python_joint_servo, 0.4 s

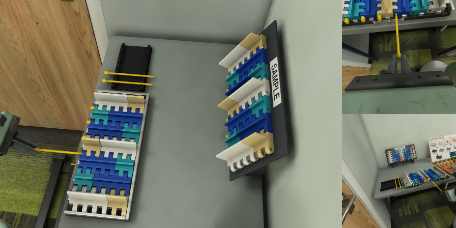R joints -81 22 16 125 -58 57 140, 144 400 841, 64 0 -77, 1 -100 0, 10. Torso joints 400. Base. Camera 568 16 1695, -5 53 -84, 99 10 0
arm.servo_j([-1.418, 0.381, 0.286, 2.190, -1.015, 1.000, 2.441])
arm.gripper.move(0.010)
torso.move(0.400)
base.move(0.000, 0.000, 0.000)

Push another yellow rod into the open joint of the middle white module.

arm.servo_j([-1.304, 0.373, 0.216, 2.192, -1.098, 0.903, 2.352])
arm.gripper.move(0.000)
